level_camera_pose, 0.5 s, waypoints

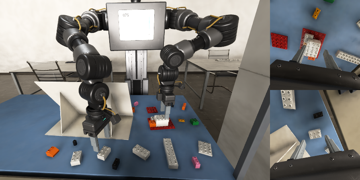R -135 365 372, 0 100 0, -35 0 -94, 62. L 144 357 551, 0 100 0, 11 0 -99, 57. Base. Camera 436, -1 38 92, 100 2 0
R466591343500600500465500406062 L536589388500600500511500401057 B500500500

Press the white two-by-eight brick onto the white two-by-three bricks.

L535587370500600500563500422057
